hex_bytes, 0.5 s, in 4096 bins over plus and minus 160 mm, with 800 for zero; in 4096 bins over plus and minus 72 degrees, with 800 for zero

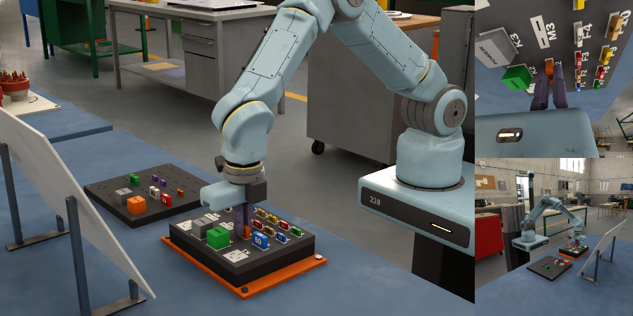R 2 472 938, 0 100 0, 80 0 61, 8. Base. Camera 537, -1 35 94, 100 2 0

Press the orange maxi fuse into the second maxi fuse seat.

8008007D97FF804802AF0800800800
